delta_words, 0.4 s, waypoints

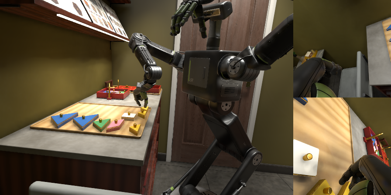R -13 263 1002, 21 94 27, -79 0 61, 14, tips 15 27 124, 15 67 126, 6 44 74, -10 40 66, -21 39 60. L 135 -79 631, 0 100 0, 93 0 38, 96, tips 15 12 123, 21 -106 124, 4 -106 125, -13 -107 122, -28 -104 102. Base. Camera 1196, 1 22 98, 100 -4 0

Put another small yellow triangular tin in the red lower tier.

R right 1 down 29 near 3 tipaway 1 close 1t500499500i500500500m500500500r500500499l500500500 L right 0 B500500500
